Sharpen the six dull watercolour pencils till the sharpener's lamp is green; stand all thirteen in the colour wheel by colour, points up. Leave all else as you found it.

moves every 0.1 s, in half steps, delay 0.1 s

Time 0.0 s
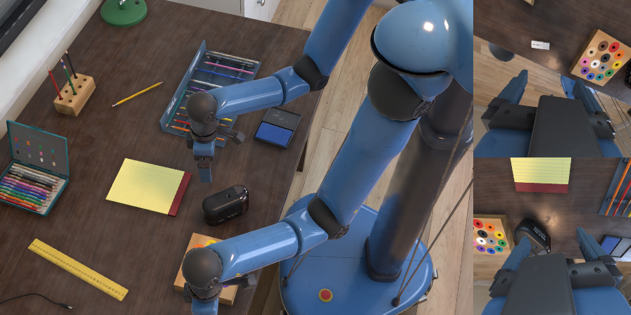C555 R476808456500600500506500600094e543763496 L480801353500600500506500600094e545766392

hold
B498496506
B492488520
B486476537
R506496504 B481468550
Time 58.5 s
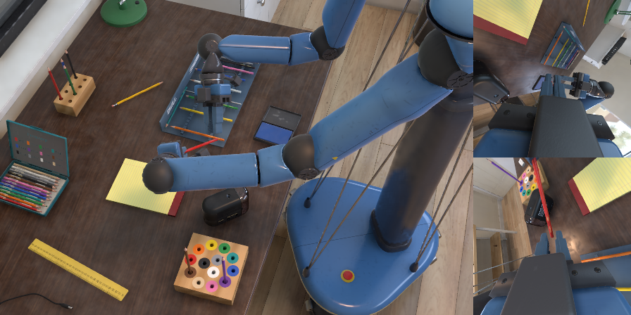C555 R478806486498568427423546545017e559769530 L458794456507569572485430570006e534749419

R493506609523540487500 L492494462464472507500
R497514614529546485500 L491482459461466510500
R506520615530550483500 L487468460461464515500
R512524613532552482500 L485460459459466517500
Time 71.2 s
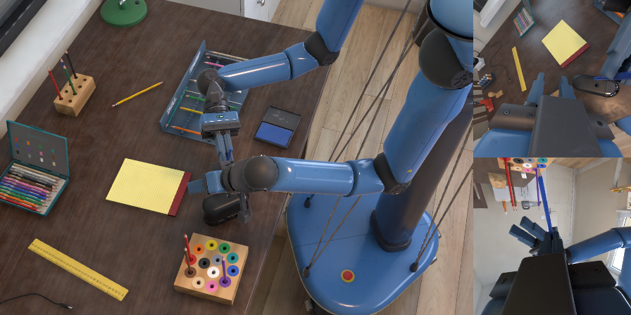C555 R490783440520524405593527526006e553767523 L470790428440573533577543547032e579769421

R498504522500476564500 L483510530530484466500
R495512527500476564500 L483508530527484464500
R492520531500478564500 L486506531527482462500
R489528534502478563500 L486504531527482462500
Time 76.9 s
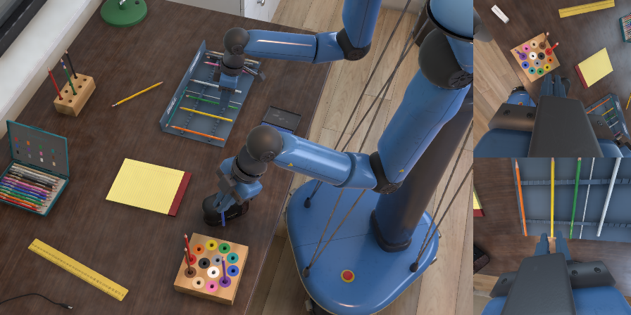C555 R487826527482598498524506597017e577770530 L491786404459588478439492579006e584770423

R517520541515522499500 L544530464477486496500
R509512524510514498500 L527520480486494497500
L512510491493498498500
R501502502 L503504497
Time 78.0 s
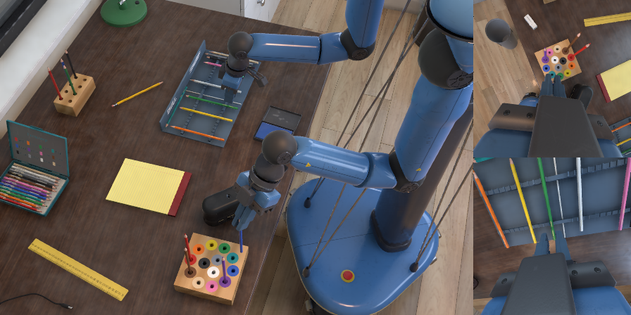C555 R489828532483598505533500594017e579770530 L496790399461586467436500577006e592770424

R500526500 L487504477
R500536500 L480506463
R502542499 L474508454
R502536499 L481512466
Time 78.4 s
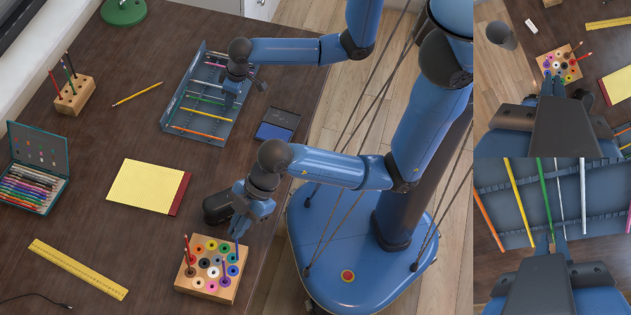C555 R489836532483598505533500594017e579770530 L492791392462586468436500577006e588770423

R500524500 L489516483
R500512500 L496518495
L500518500
L501520502
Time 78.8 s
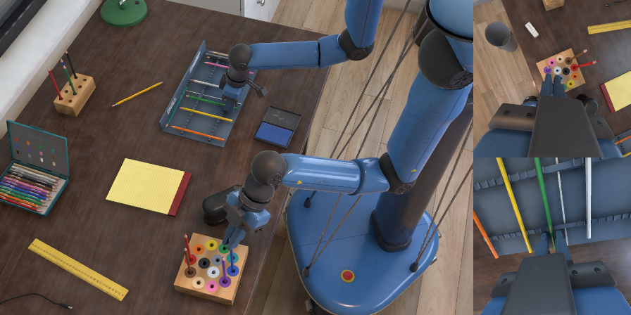C555 R489839532483598505533500594017e578770530 L490796390462586467436500577006e587770423

L500522500
L500528500
L500534500
L500532500
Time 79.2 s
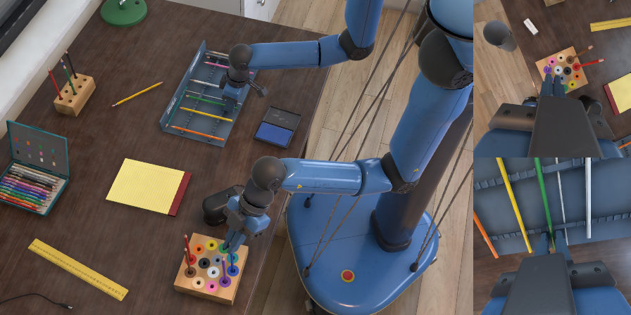C555 R489839532483598505533500594017e578770530 L490802390462586467436500576006e589770423

L502524499
L502512499
L500504500
R500500500500500500483
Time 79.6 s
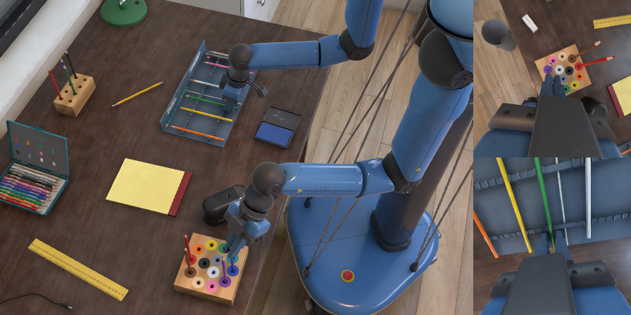C555 R489839532483598505533500594017e578770530 L490805390461586467436500577006e590770423

hold
hold
hold
hold
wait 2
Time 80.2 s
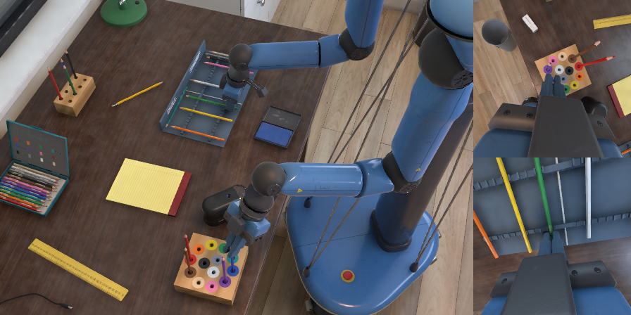C555 R489839532483598505533500594006e578770530 L490805390461586467436500577006e590770423

hold
L500502500502500499514
L500502500502500499509
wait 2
R500492500 L503494501
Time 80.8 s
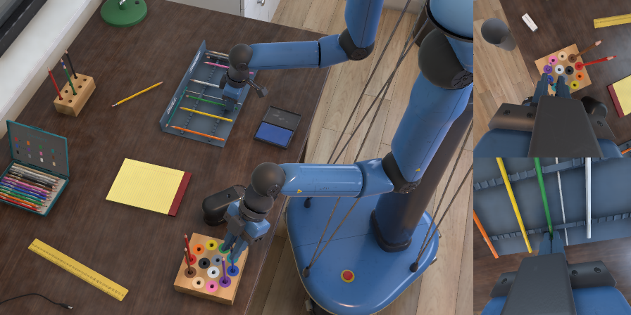C555 R489839532483598505533500594006e578770530 L490805390462587468436500577015e590770423

R500480500 L507484506
R501460497500502500500 L513470512
R500438494 L518454519498502501500
R504422475490508497500 L513446523494516502517
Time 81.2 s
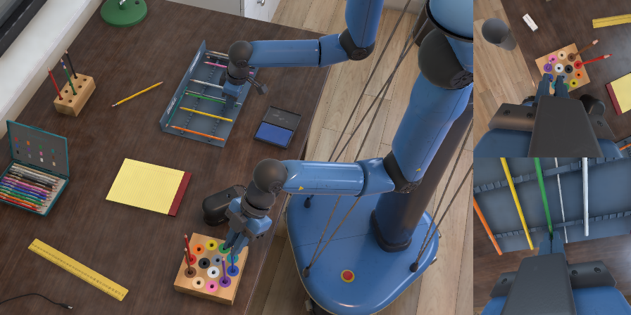C555 R489833531483598506533500594006e579770530 L492800392462587468436500577015e591770423

R509418443476520494500 L501448525488538502500
R507422414466528494500 L490458525484552502500
R494426398459530494500 L483466523482556502500
R479432392456528495500 L480476522480556503500
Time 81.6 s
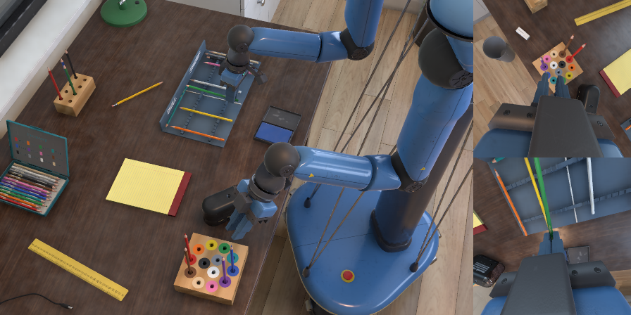C555 R490815517486598489548516586006e576770530 L492790397451583473461507592031e595770424

R471436391454526496500 L479484523478556504500
R468436390451526495500 L479488525479556506500
R472432389450524491500 L479492525479556506500
R476432388448522487500 L480498522477554506500
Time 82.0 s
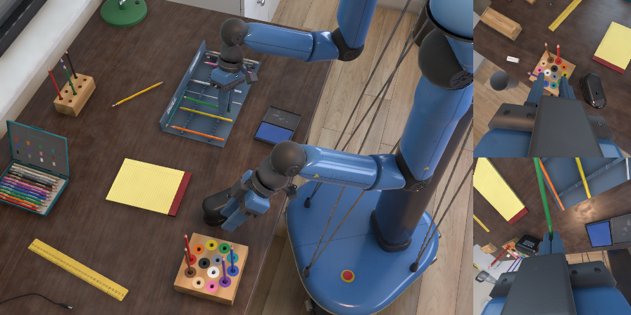C555 R484801494484590460565540565006e568770529 L488786403439577484502523597032e597770424

R482432387449520483500 L480502522477554506500
R486434388449516476500 L479502523477554508500
R490438391447514471500 L477504524476552509500
R494440396448512464500 L479504523474552510500
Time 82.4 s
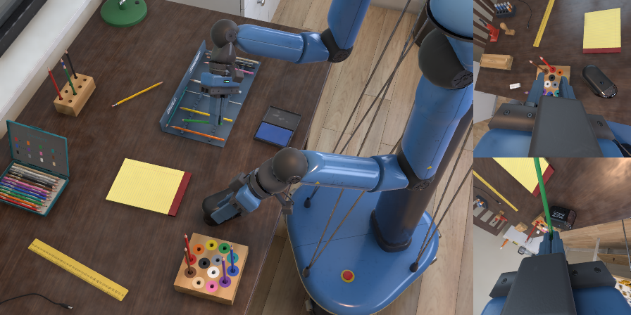C555 R481786469489571431579549538006e560769527 L483787408431572497539540583032e597770425

R503444405451508459500 L479502525474552512500
R513452414453504453500 L481500528473550514500
R522464421455502448500 L479496531472548517500
R526478433460500451500 L481492530473544514500
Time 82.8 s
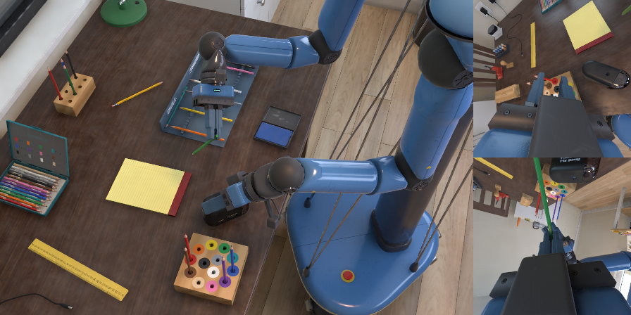C555 R482775449504544410593530519006e554768524 L478787414426566511561559553032e597770425

R530492448468496454500 L486492526475538513500
R526502467477496461500 L491494521481528511500
R520506480485498476500 L495494515488518509500
R512506491493498488500 L497494510493510505500
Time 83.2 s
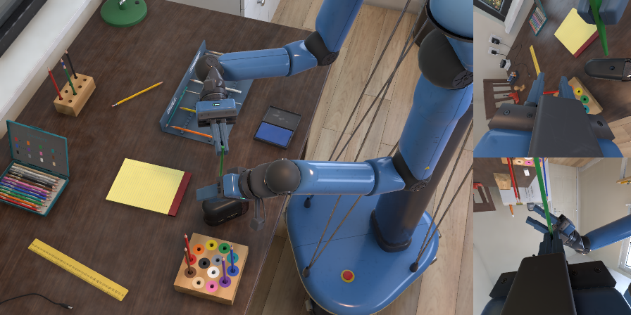C555 R488774439516521404598504517006e554768523 L475786419424562520565572526032e595770424

R506504498498498494500 L500498504
R502500499499500498500
R500500500
hold
